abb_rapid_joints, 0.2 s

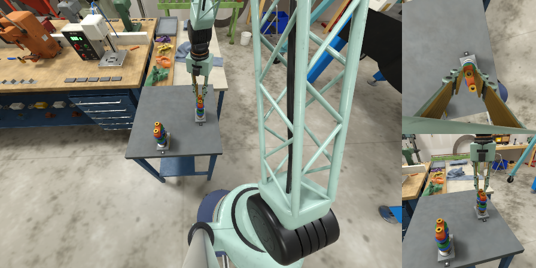R joints -15 35 114 0 31 38, 698 179 197, 0 0 -100, -38 -92 0, 34. Torso joints 260. Camera 48 206 793, 51 -3 -86, -5 -100 0
MoveAbsJ [-15.0,35.0,113.8,-0.1,31.2,37.6], vmax, fine, tool0;
g_MoveTo 33.6;
Set_torso [259.8];

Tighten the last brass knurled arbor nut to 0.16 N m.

MoveAbsJ [-15.0,34.9,113.8,0.0,31.3,37.7], vmax, fine, tool0;
g_MoveTo 39.4;
